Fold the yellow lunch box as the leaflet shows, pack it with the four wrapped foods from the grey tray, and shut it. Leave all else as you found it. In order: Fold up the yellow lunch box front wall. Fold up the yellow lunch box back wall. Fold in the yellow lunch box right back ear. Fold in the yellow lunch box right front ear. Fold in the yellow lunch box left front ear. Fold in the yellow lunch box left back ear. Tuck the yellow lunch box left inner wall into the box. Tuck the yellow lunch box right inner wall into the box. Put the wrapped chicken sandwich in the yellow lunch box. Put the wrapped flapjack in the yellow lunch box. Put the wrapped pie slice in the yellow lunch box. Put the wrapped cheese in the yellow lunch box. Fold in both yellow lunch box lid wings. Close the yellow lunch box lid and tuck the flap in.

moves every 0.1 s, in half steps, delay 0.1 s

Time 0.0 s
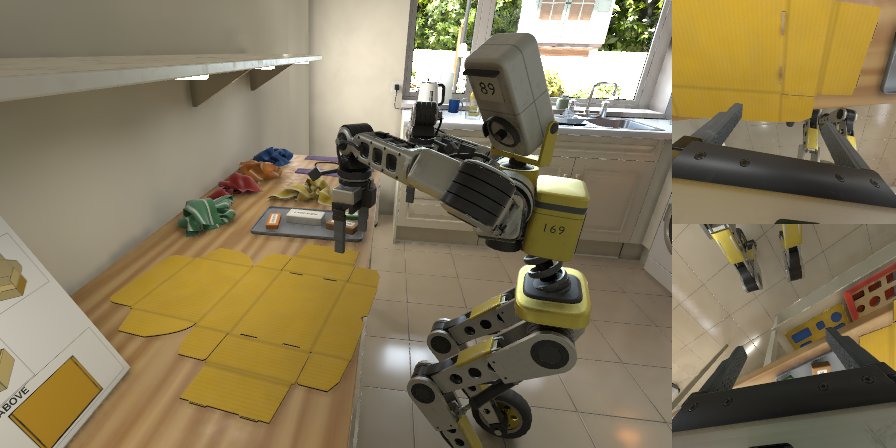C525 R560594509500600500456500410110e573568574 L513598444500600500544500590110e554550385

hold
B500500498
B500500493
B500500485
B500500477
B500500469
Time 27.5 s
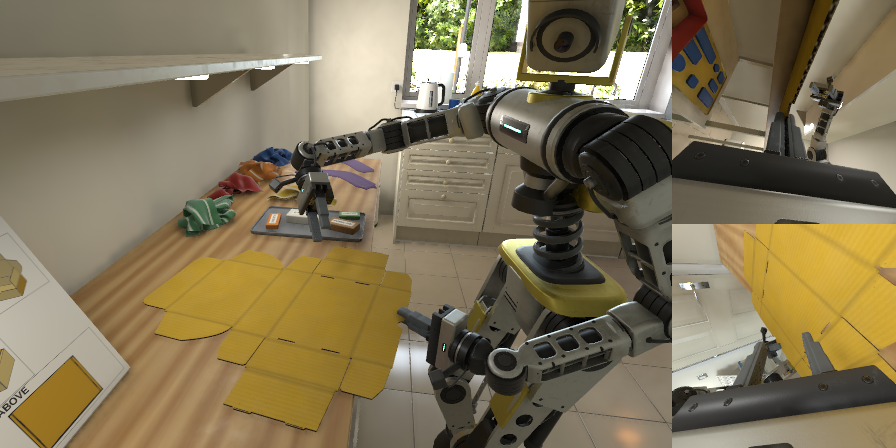C525 R496597451521557420473581551050e545560534 L537624416430500572500400500002e642596383

R490498542481516486500
R490500542482514487497
R489502543482514487500
R490502545482516487500
R491504547482516487500
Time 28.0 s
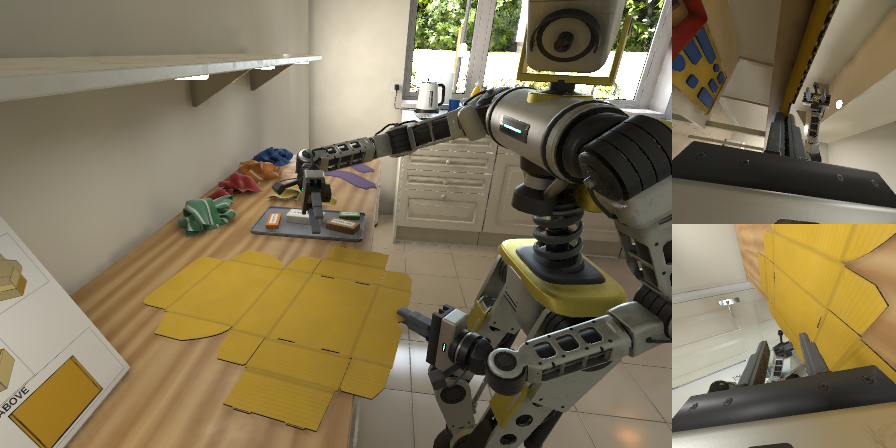C525 R494597463514540409490592539042e552564539 L537624416430500572500400500002e642596383

R488504548482514487495
R486506549482514487500
R485506551482516487497
R485508553481516486500
R487508542485512490500
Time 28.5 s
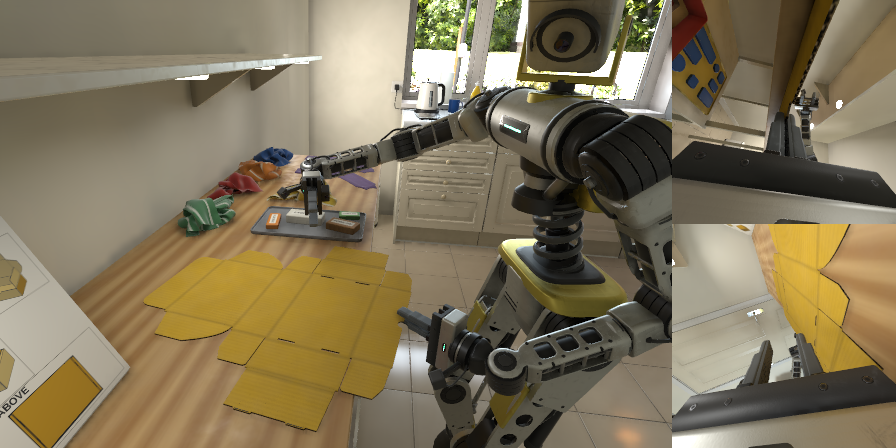C525 R490599477504522403507597522034e556567541 L537624416430500572500400500002e642596383

R494504519
hold
R500500500500500500500
hold
L500502500500500500516
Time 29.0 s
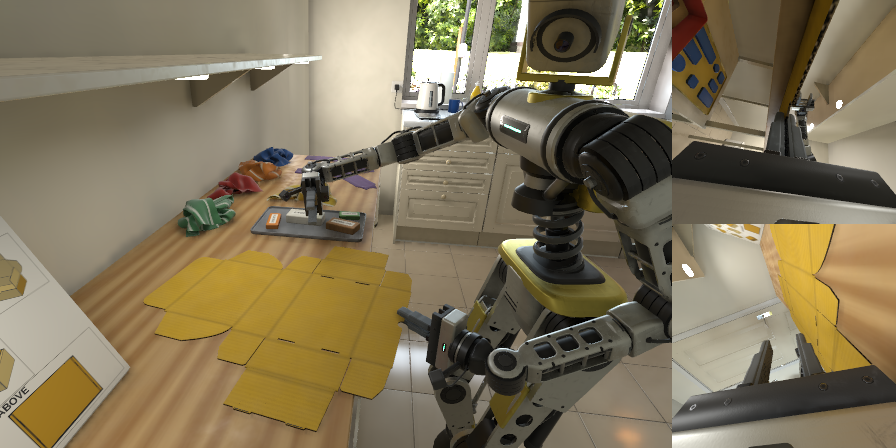C525 R489599480502519402509598519034e557568540 L537624416430500572500400500002e642596383

hold
hold
hold
L494500492
L483500474
L473500464
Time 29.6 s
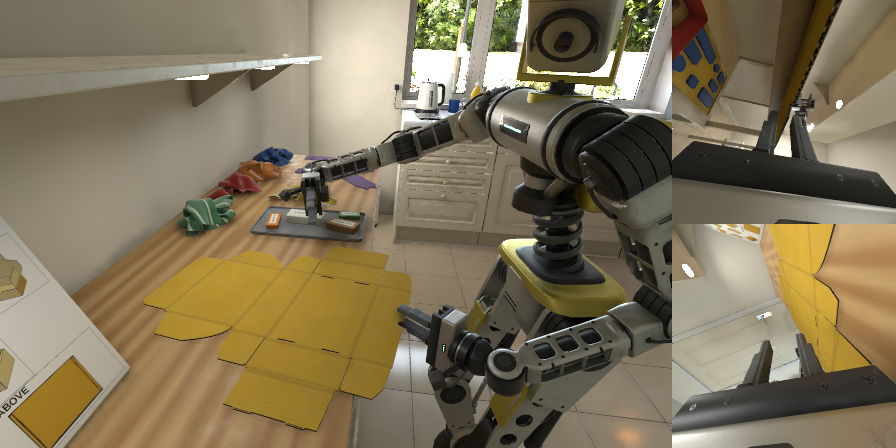C525 R489599480502519402509598519034e557568540 L536625413430500572500400500018e640597382

L469498462
L471498464
L471496464
L468498464
L466500463
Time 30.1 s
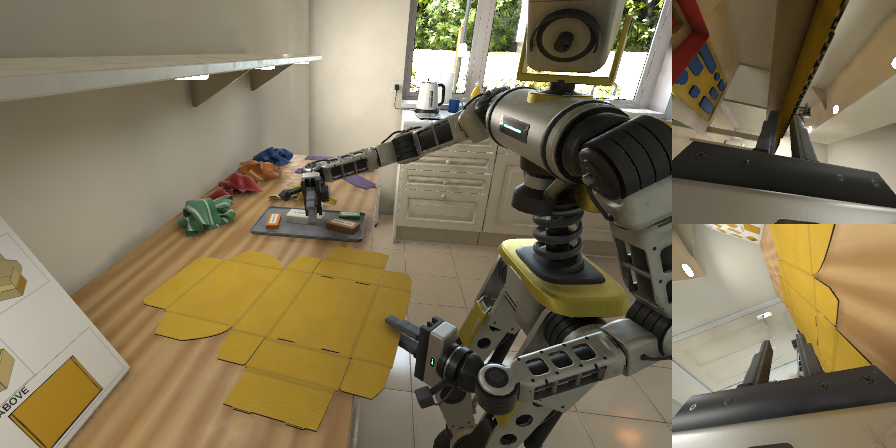C525 R489599480502519402509598519034e557568540 L528624404431500572500400500018e633601375

L475498471
L489500485
hold
hold
hold
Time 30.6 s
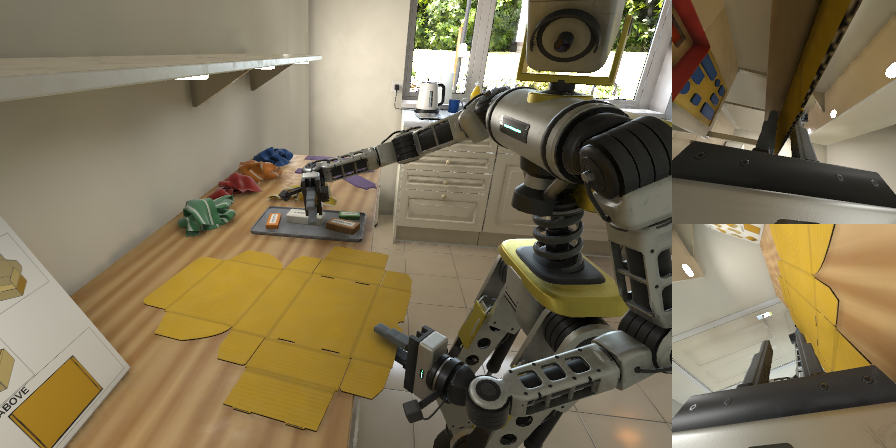C525 R489599480502519402509598519034e557568540 L524624399430500572500400500018e630602372

hold
L500500500500500500481
hold
hold
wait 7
L500492497504502498500
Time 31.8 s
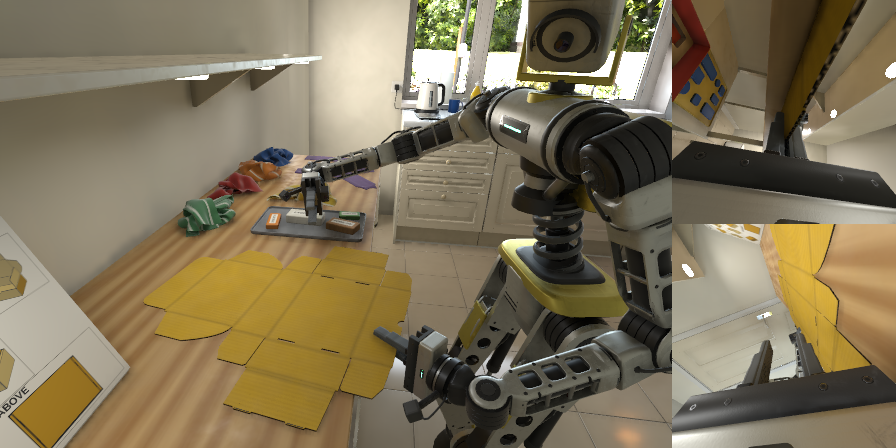C525 R489599480502519402509598519034e557568540 L524624399431500572499400500003e630602372

L500484494507504498500
L500482494510504498500
L498482496510504498500
L497482495510506498500
L497482495510506498500
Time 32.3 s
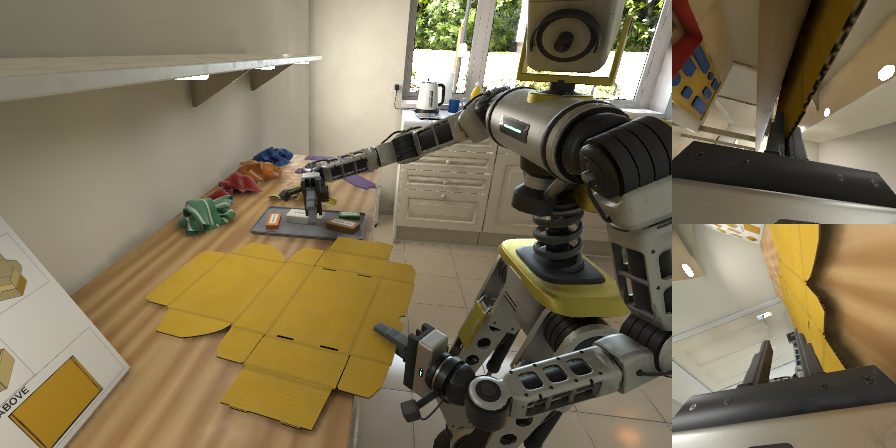C525 R489599480502519402509598519034e557568540 L524620398434497575497400493003e629603369

L497482492511506496500
L497480492511504496500
L497480492510504498500
L495480493510506498500
L497480492508506497500
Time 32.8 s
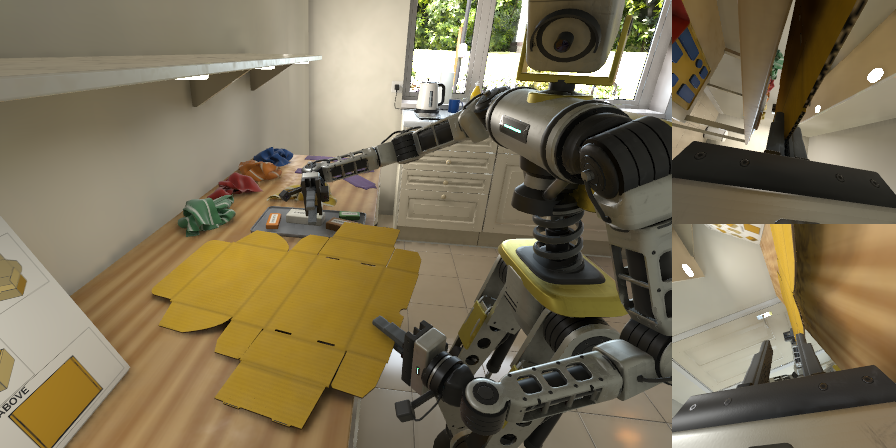C525 R489599480502519402509598519034e557568540 L523614396437492577493401484003e626603366

L497482492508504497500
L495488493506504500500
L495496493503506500500
L495500493502506501500
L497500495502504501500
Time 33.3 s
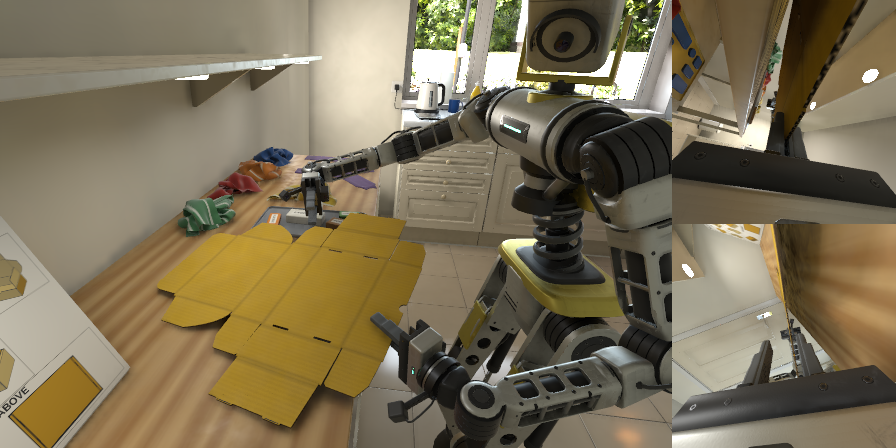C525 R489599480502519402509598519034e557568540 L521612394441490580491402481003e623603363

hold
L498500499
hold
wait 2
R500508494498500499503
R502514489498500499497
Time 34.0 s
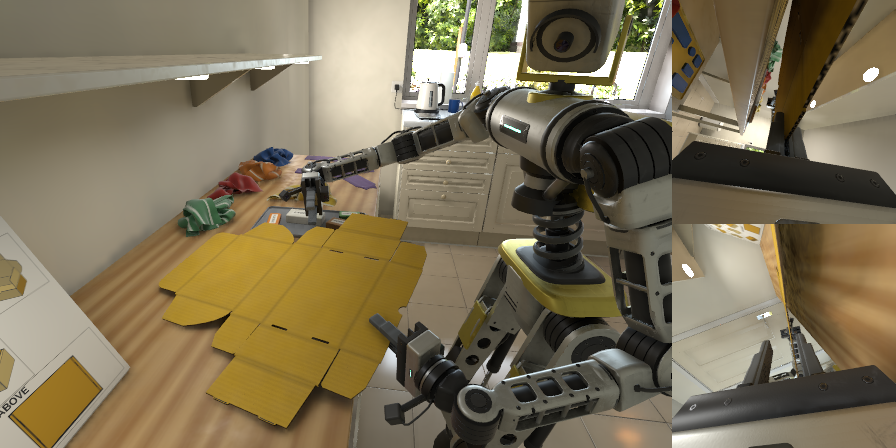C525 R489600479502519402509598519037e557568540 L521612393442490581491402481003e623603362

R500518484498500496500
R499516483
R500514479498500499500
R500512473498500499496
R501512469498500496500
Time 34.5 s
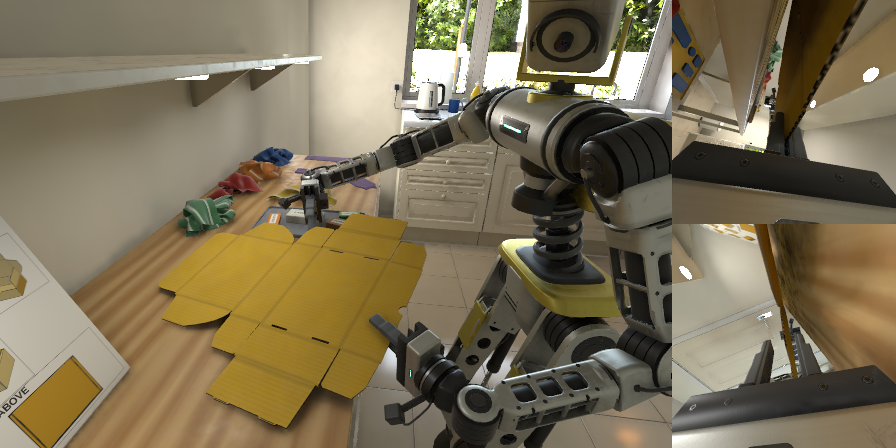C525 R489604474503517401512598517027e555571537 L521612393442490581491402481003e623603362

R500510466
R500506460497500497500
R500504455497502497497
R502504449498502499507
R502506452500500497500
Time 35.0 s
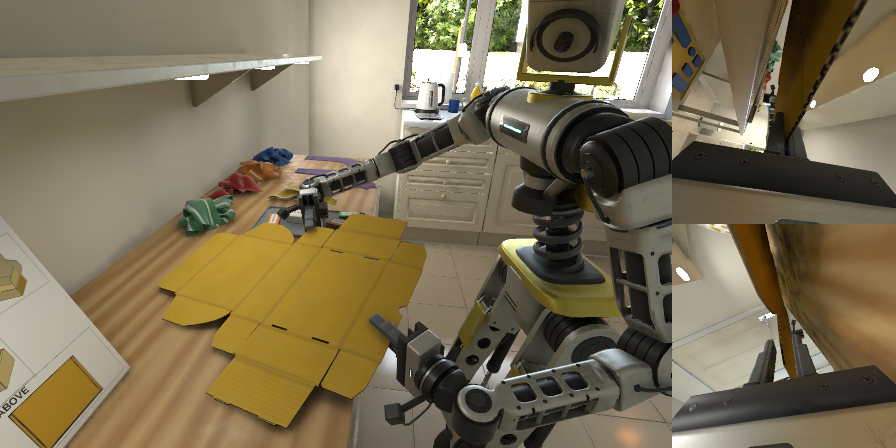C525 R489605464503515401514598515024e554574533 L521612393442490581491402481003e623603362

R501504469
hold
hold
hold
hold
hold
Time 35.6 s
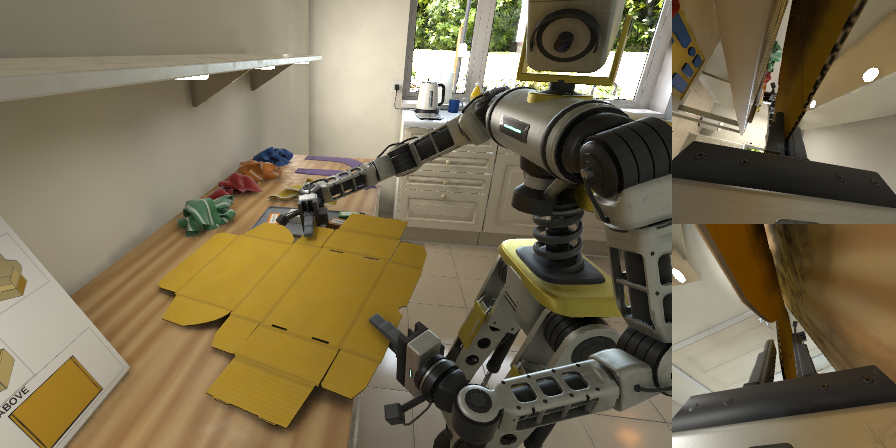C525 R489606458503515401515598515024e553575532 L521612393442490581491402481003e623603362

R500500500500500500476
hold
hold
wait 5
R500498500502500507500 L500500500500502497500
R499494502507498519500 L502500501497502492500
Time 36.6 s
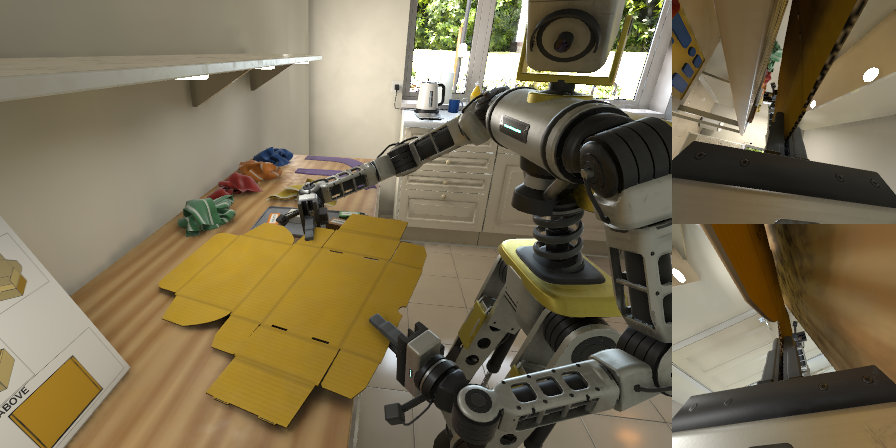C525 R489606458503515401515598515002e554575532 L521612393442490581491402481003e623603362

R499490502512496526500 L503498503495504488500
R498488499513494527500 L502498501493504486500
R500488497513494527500 L503496500493504486500
R500490497513496527500 L503496500493504486500
R500490497513496530500e501480517 L500498500493504486500
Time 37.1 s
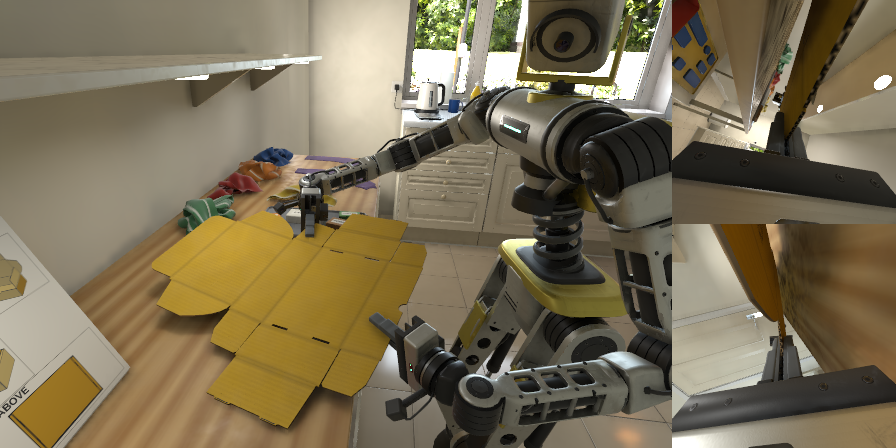C525 R490603458503527404490596526002e554571535 L522612394444503582478403488003e624601356

R500492497513494530500 L497498500493504486500
R501496498513496530500 L497500500493506486500
R504498498511496530500 L500502500491506486500
R504502498509494532500 L502504501491504486500
R503504497509494532500 L500506503489504488500
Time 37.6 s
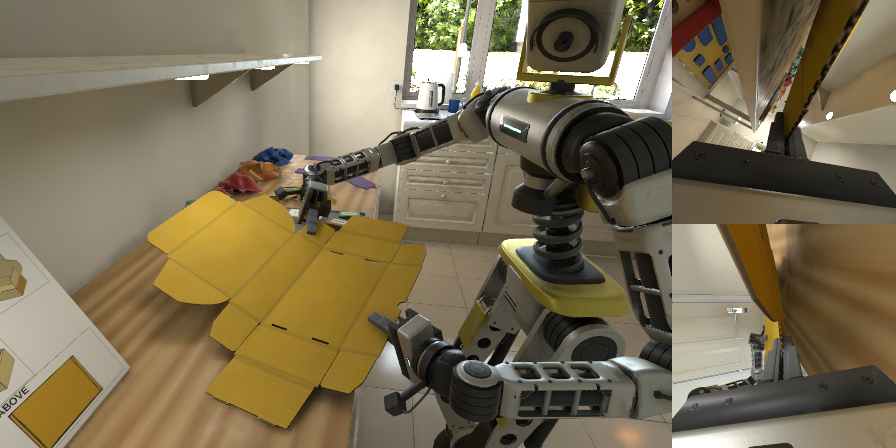C525 R490602457500537407463586535003e555568539 L521612394447515583467406497003e622599349

R503506497509496532500 L499508502488504487500
R507506498509496532500 L500508503488504487500
R506506500506498527500 L500506503491504489500
hold
R498500499500500506500
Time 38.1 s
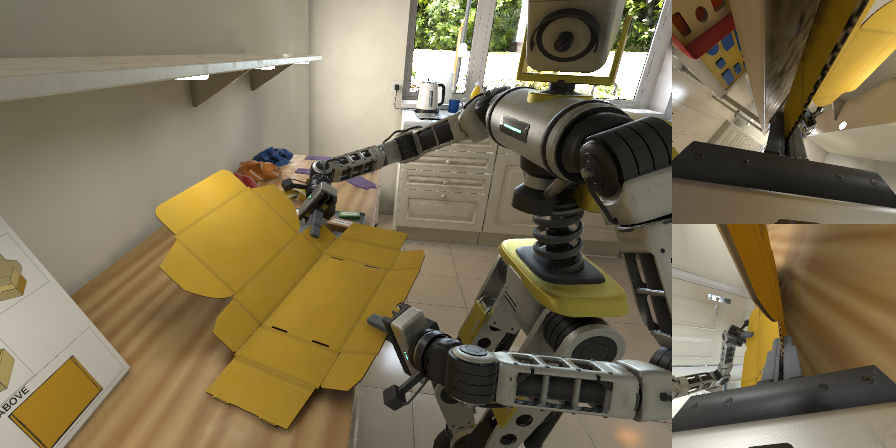C525 R492604457494543410444574539002e557568541 L521613394451527583459409505003e620597344

hold
hold
hold
R503506500502500515500 L500506503494502495500
R506510500505498528500 L500510506489504491500
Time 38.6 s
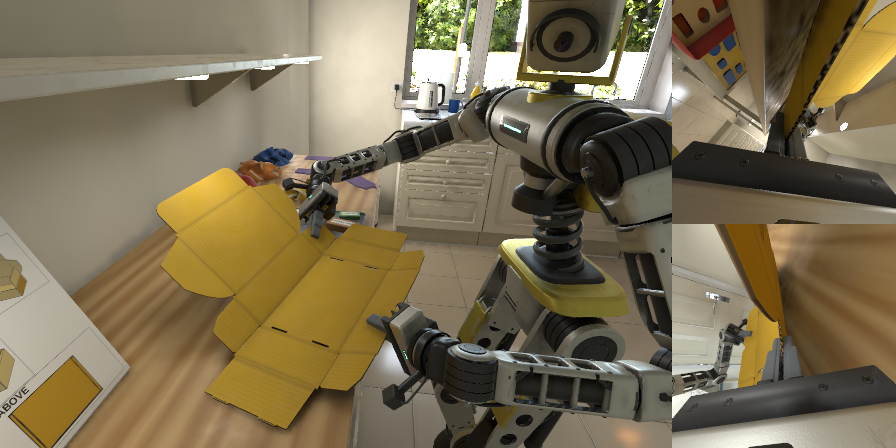C525 R492604457493543410441571539002e558568541 L521614394451528582459409507003e620597343

R507512498505498534500 L500510506486504488500
R507512495507498535500 L500510506486504488500
R510514495507498535500 L500510506489504488500
R511516496506498532500 L502508504489504488500
R512516495506498532500 L500508503488504487500
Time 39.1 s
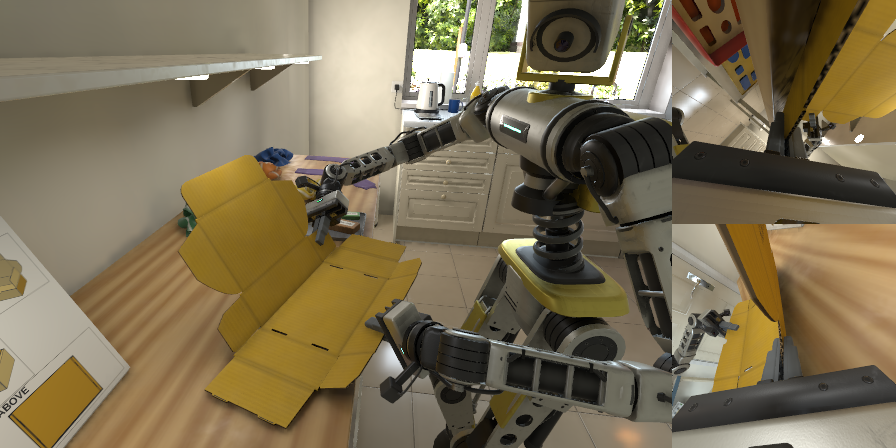C525 R495608457481546413421545542002e563569544 L520617395456543578450415519003e616595339

R512514495507498535500 L500510503488504487500
R510512495508498533500 L500508506489502488500
R510510495506498532500 L500508506489502488500
R512508495508500531500 L500506506491504486500
R512506495508500531500 L499506504492502485500
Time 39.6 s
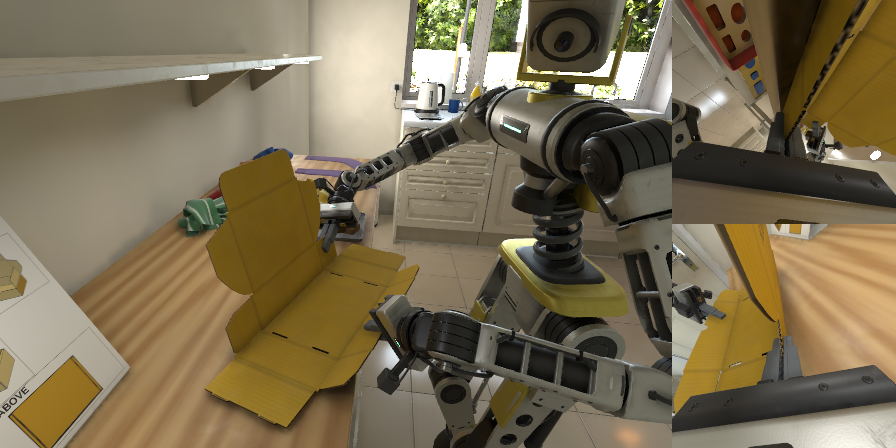C525 R498612456468547418412516544002e568570547 L520619395461556573442423527003e611594335

R511504494509500529500 L499504504492502485500
R511502494508500528500 L499500504492502485500
R507500495506498518500
hold
hold
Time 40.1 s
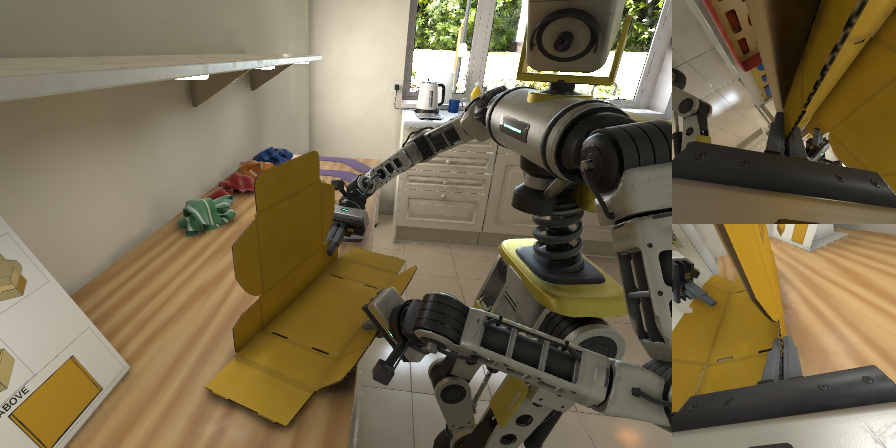C525 R499612456461546420410500544002e570569549 L520619396465562571437429531003e607594334

L500500500500502497500
hold
R501498496497500503500
hold
hold
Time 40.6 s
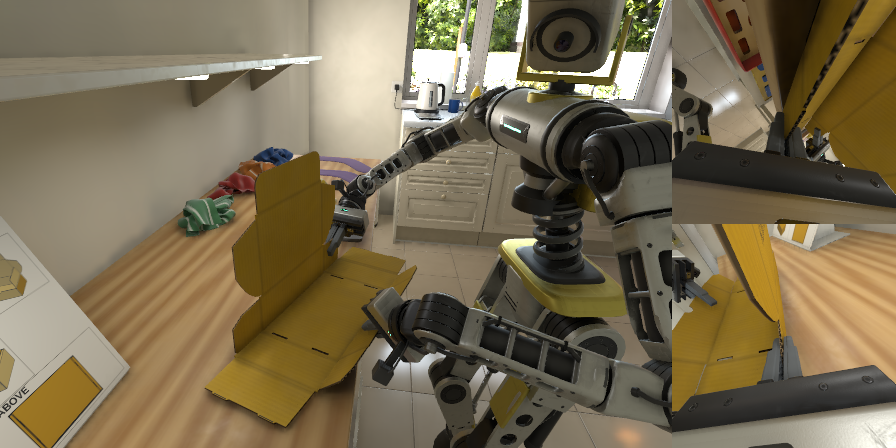C525 R500612455461546420410500544002e570569549 L520619396466562571437429531003e606594334

R504498495504500511500
R508500494509500521500
R509500492509500523500
R509500492507498525500
R509500492509498526500
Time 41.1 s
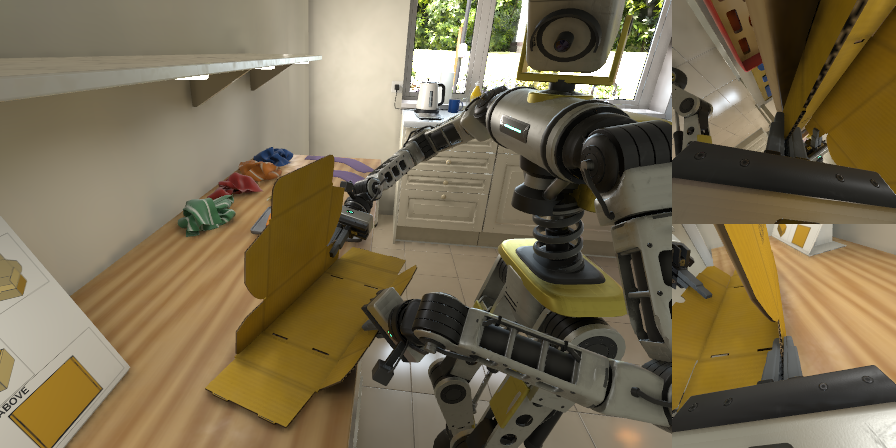C525 R501613455454545424412483543002e572568550 L520619396466562571437429532003e606594334

R509498492510498525500
R509498492509498523500
R508500494509500523500
R507500495504500517500
hold
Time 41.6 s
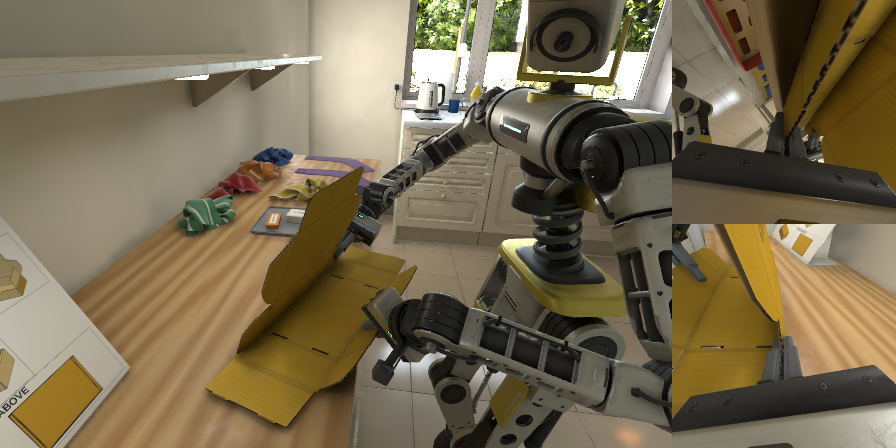C525 R503613454445543428417463541002e579576548 L520619396466562571437429531003e606594334

hold
hold
hold
R497498500494498492500
R494498500489498485500
R493496502489498482500 L500500503
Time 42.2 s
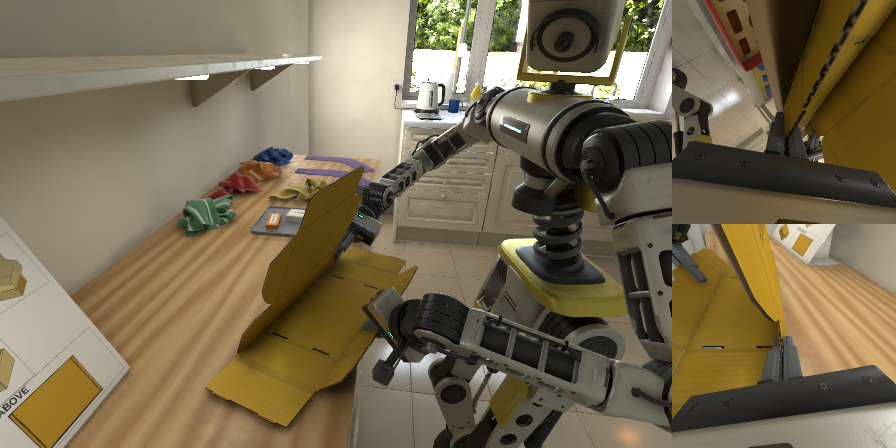C525 R502613454448544426414470542002e576573549 L520619396466562571437429531003e606594334

R493496502487498481500e462456510
R493496502487500481500
R493498502489500482500
R496498502e483482501
hold
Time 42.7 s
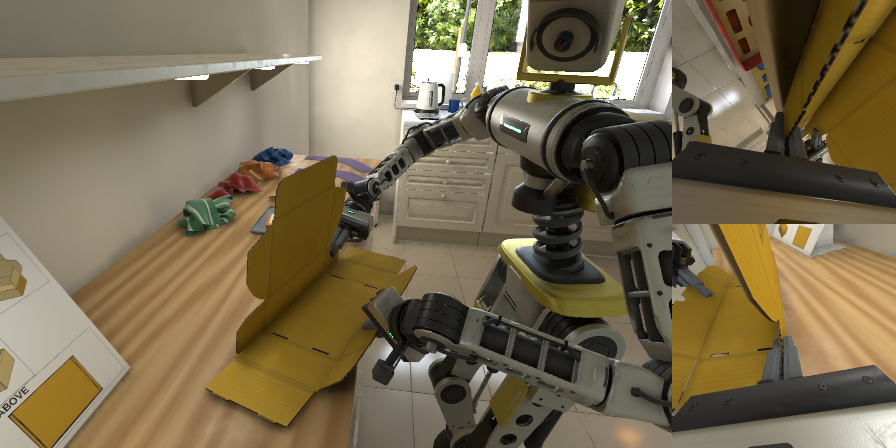C525 R501613455456546423411488543002e568564550 L520619396466562571437429531003e606594334

R500498497
hold
hold
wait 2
R501496496
hold
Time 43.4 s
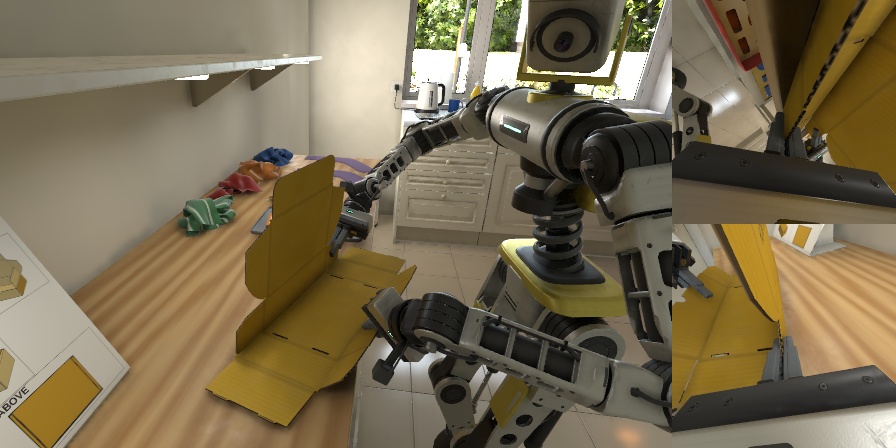C525 R501612455456546423411488543002e568564550 L520619396466562571437429531003e606594334

R501496496497500500500
hold
hold
R501498496
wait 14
R500498497495500496500 L499498502495502488500
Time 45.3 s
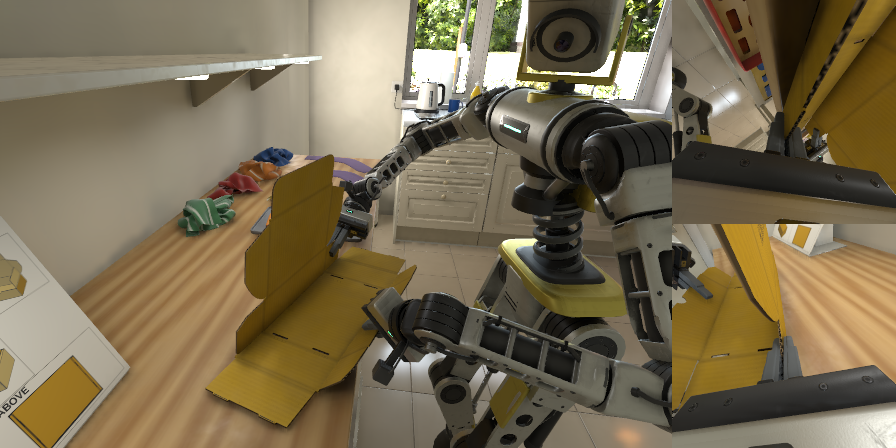C525 R501612455456546423411489544002e568564550 L520619396466562571436430531003e606594334

R496496499494500492500 L496496502490502475500
R494496498492500491500 L494496500487502470500
R494496498491500489500e498506496 L494498500485500471500
R496498499491500489500 L496498502487500473500
R496498499491498489500 L495498503487500473500
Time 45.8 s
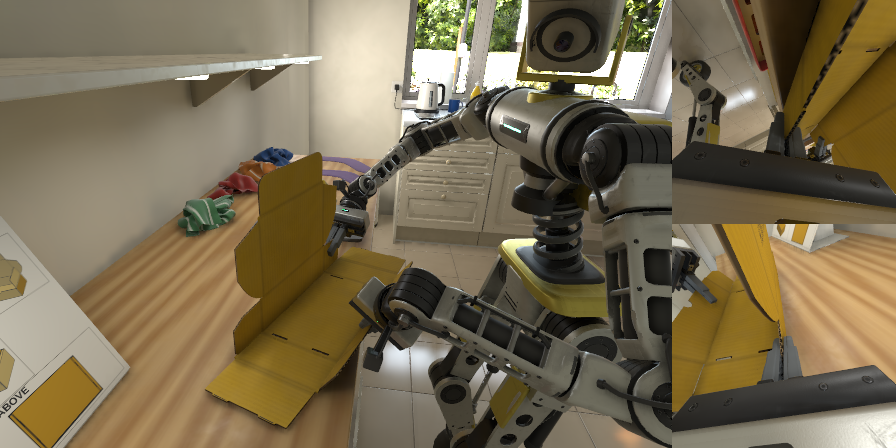C525 R499612455461546420410500544002e567564550 L518618396482575563422449538003e592592333

R497498500492498488500 L493498505487502470500
R497498500492500488500 L493498505487502470500
R494498500491500489500 L495498503487500473500
R496500499491500489500 L495500503487500473500
R496498502491500489500 L495500503487500473500
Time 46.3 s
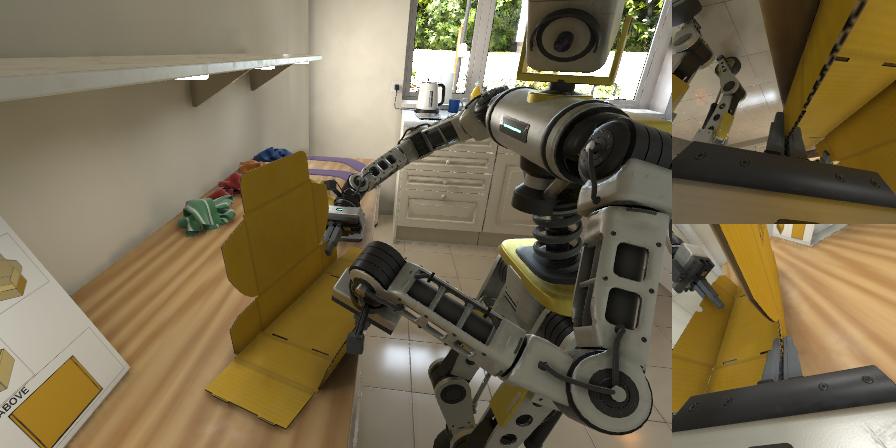C525 R498612456467546417411514544002e567567548 L517617397503585553413476543003e576591336

R496498502492500488500 L495498503487500473500
R494498500492500488500 L495500503487500473500e448482514
R494498500491500489500 L495500503488500474500e451474505
L499500502493500483500
L500500500
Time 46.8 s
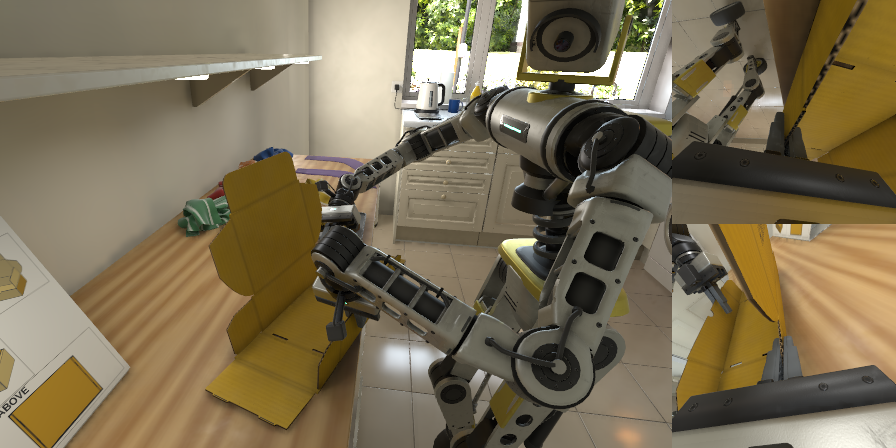C525 R497612456472544415413526542002e566568547 L515617398521588543410500544003e564586339

hold
hold
hold
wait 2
R497500500495502496500 L499502502495500488500e478488504
R496500502492500491500 L496502505490500475500e457474510
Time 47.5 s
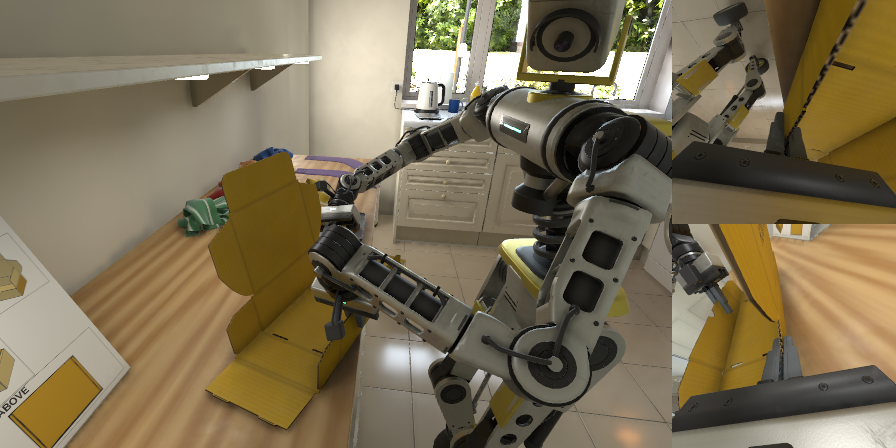C525 R497612456472544415414527542002e566568547 L515617398524587542410503544003e563586339

R493498502492500491500 L493502505487500470500e449470516
R496498502492502491500 L495502503488500471500e452472519
R496498502492502491500 L496502505487500473500e456472520
R496498502492500491500 L497504503487500473500e459472523
R495500503492500491500 L496504502487500473500e459472526
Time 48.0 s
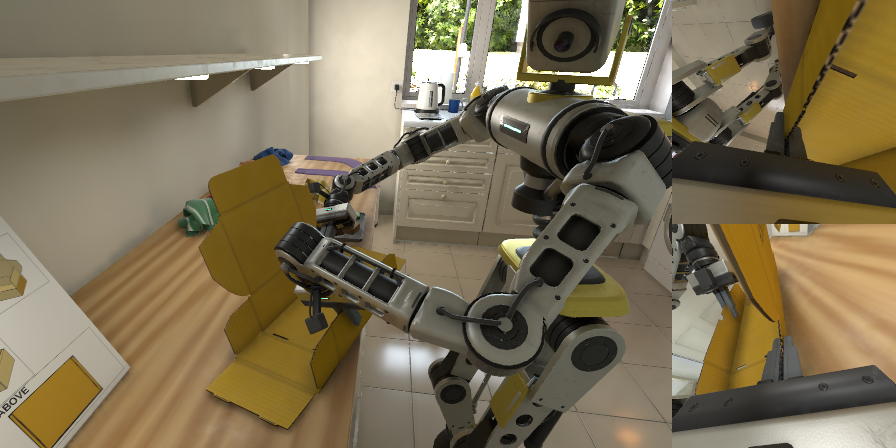C525 R496613457478542412417540540002e565569545 L513617399548582531416534542003e550577345

R495502503492502491500 L494506500487500473500e461472530
R495504503492502491500 L494506500487500473500e461474535
R495504503492502491500 L496506502487500473500e463474539
R495502503494502489500 L496506502487500473500
R495500503494502489500 L497506500488500471500e467476551
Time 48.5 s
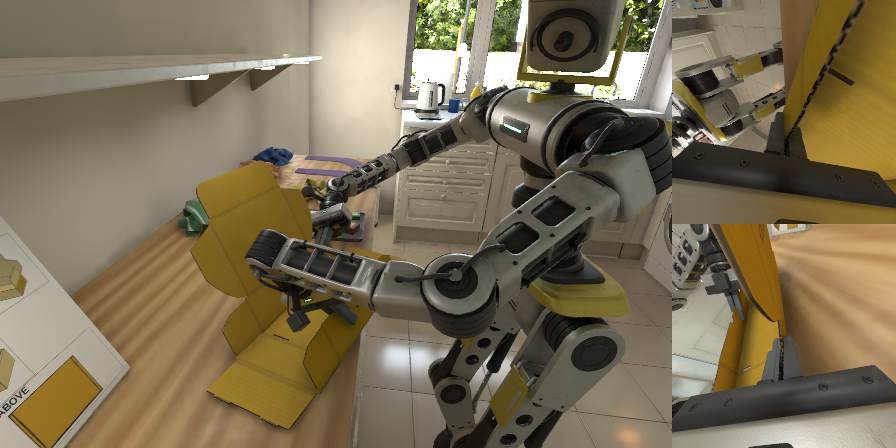C525 R495614458482540410422551538002e564571543 L512618400568571521428559536003e540571355

R496500502492500491500 L500506503488500471500e464464551
R496500502494502492500 L500506503488500474500e466460555
R496498502495502496500 L499504502492500485500
hold
hold
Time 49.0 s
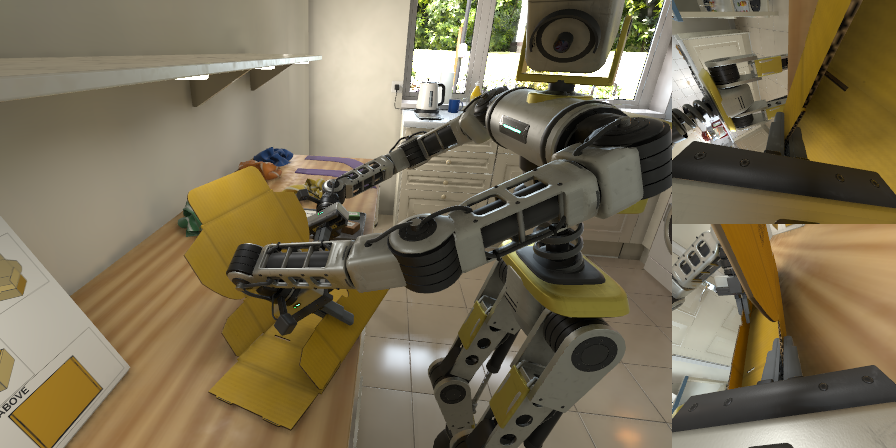C525 R494614458484538409425556536002e563572542 L511619400577561517437571532003e533564365

hold
hold
hold
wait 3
L503500497505502512500e506490460
L504496495512500526500
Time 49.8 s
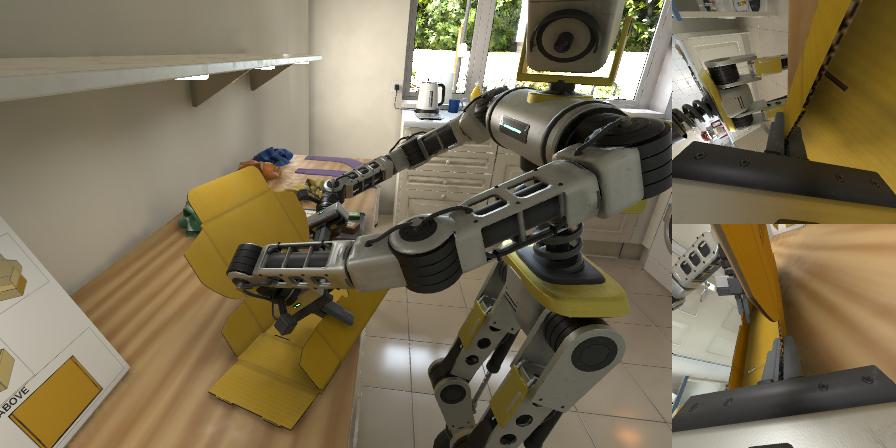C525 R494614458484537409425556536002e563572542 L511618400573566518432565534003e533563362

L508496494515500529500e523484416
L508496497515500529500
L507498498515500529500
L507498498516500530500
L508498497516500530500
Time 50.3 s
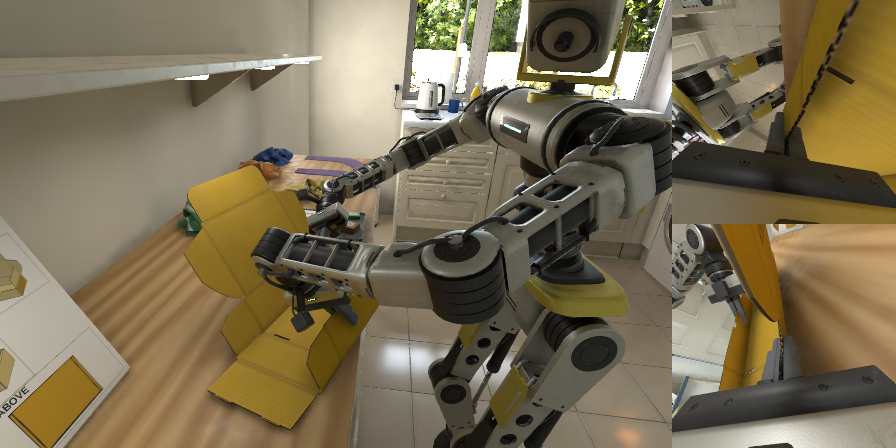C525 R494614458484537409425556536002e563572542 L513617399554580528418541540003e541560342

L508500497516500530500
R500500500 L508500497516500530500
L508502497516500530500
L505502497516500530500
L504504498516502527500
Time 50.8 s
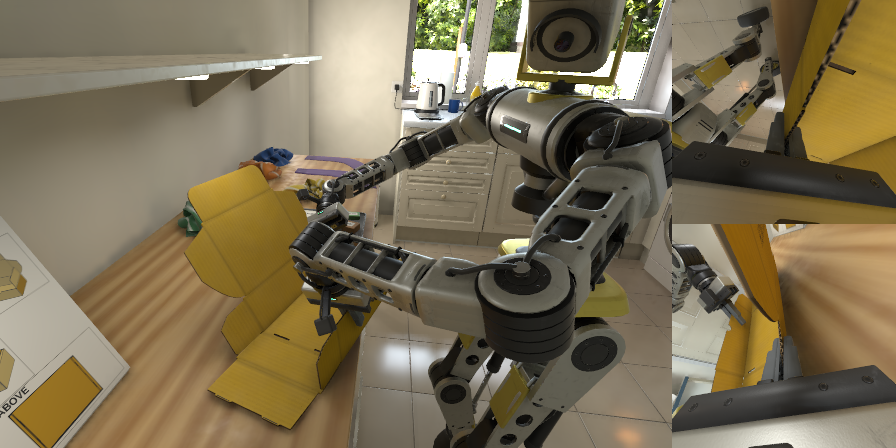C525 R494614458484537409425556536002e563572542 L515617398529587540411509544003e552560328

L501504498511502518500
hold
hold
hold
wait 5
R497500500498500493500 L499504502
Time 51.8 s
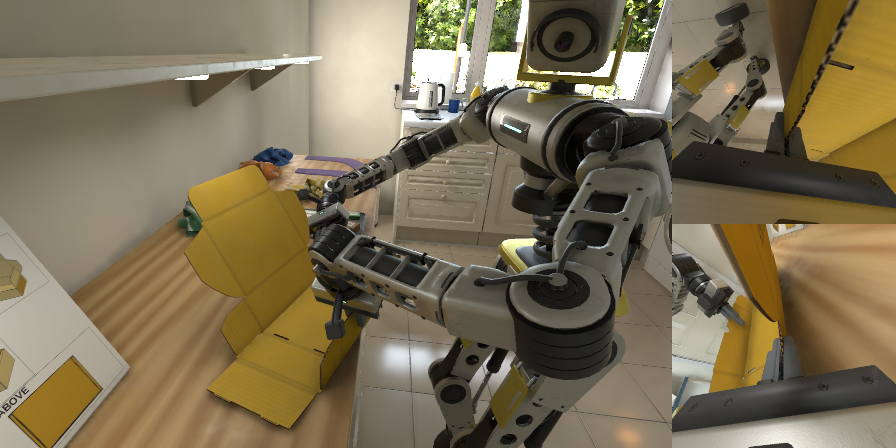C525 R494614458484537409426556536002e563572542 L515617398522588543410501544003e555560325

R496502502495500488500 L500502500503500503500
R496504502492500485500 L500500500505500504500
R496504502493500486526 L500500500505500504500
R496502502497500492500
L499500502502500501500
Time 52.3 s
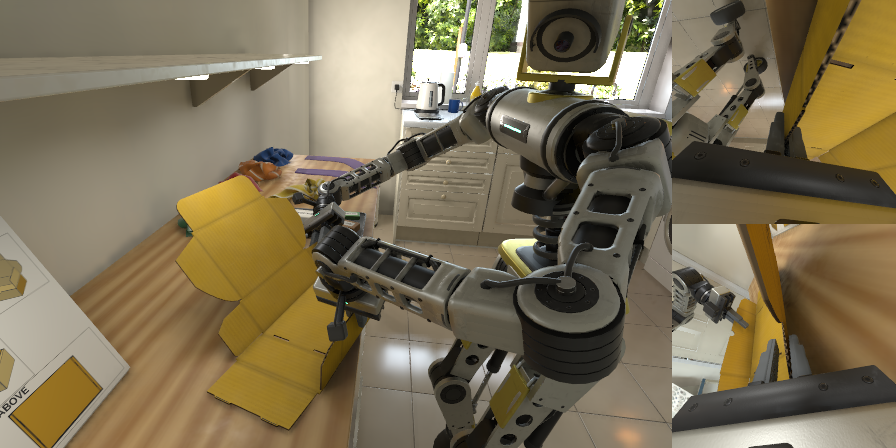C525 R493614458488534407432565533028e561573540 L516617398519587545410497544003e556559323

hold
R499498502499500502505
R488484505496502502500
R475470510494506500505
R470462513493508502500
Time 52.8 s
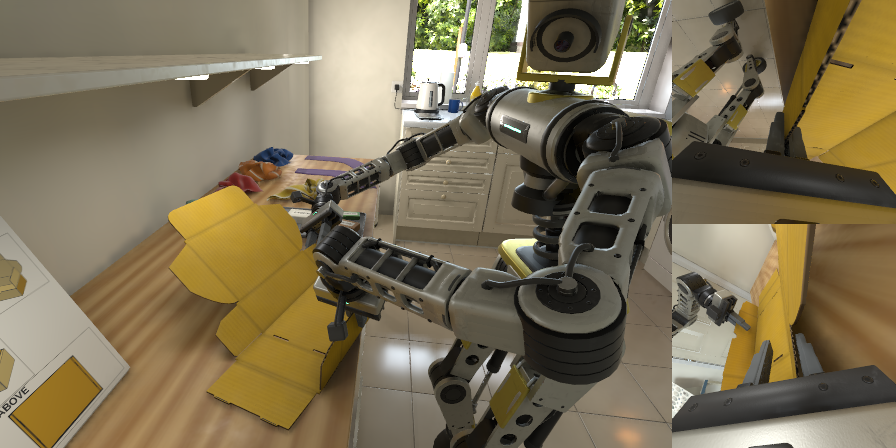C525 R490611459486532406432566533038e561573540 L515617398519587545410497544003e557559323

R468462515492506503506
R468462515492506503500
R467462514493508502505
R467462514495508503500
R467462514495506503505
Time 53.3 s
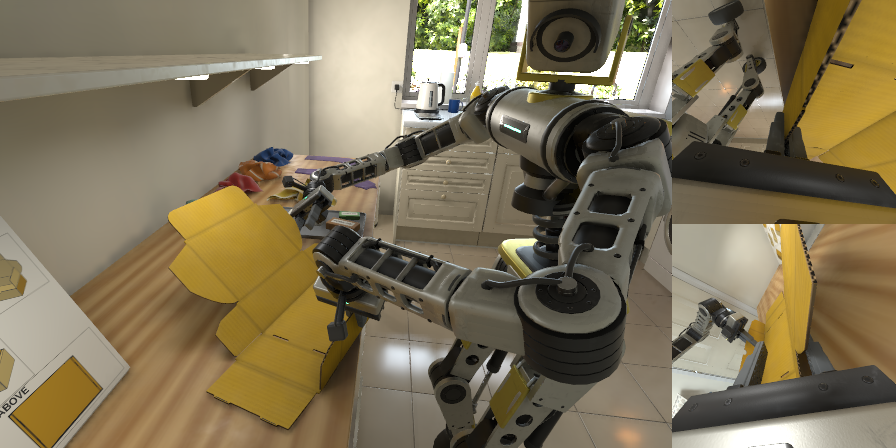C525 R481600464478525406433566533055e559571540 L515617398519587545410497544003e557559323

R467462514493506502500
R468462515493506502506
R468462515492506503500
R470464513492506503500
R481478507
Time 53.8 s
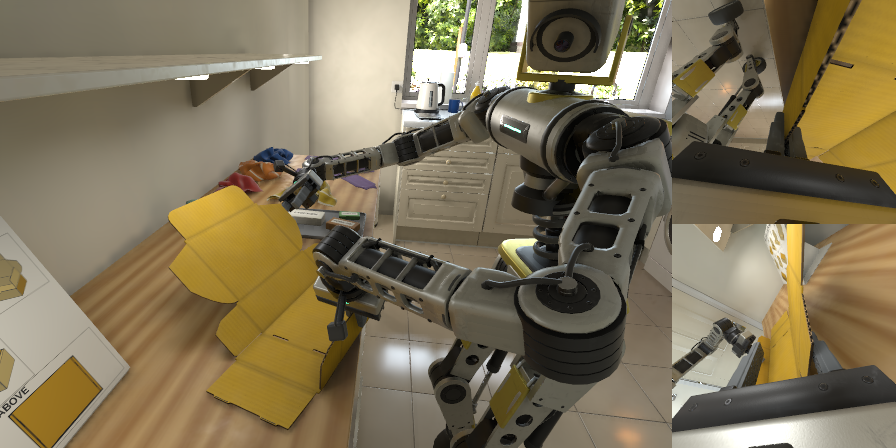C525 R473590467473518405433567532060e556569539 L515617398519587545410497544003e557559323

hold
R500500500500502500500
hold
hold
hold
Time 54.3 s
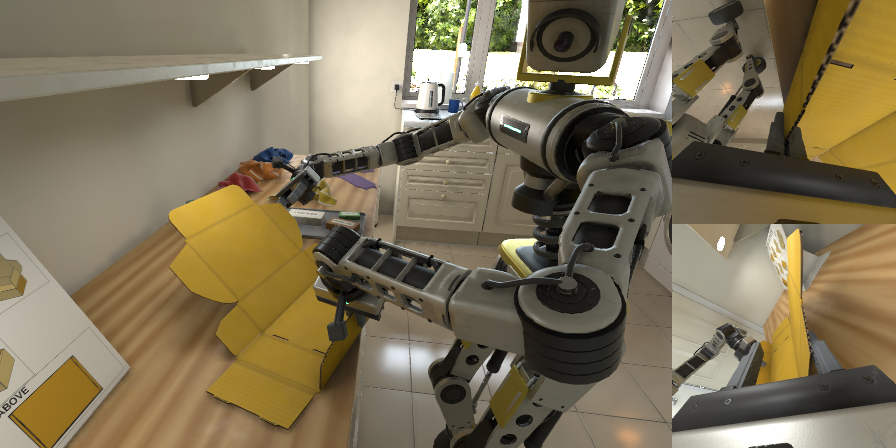C525 R472589468472517406433567532060e556569539 L515617398519587545410497544003e557559323

hold
hold
R499502502
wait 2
R500500500
hold
R500500500500500500460
R500500500500500500460
R500500500500500500460
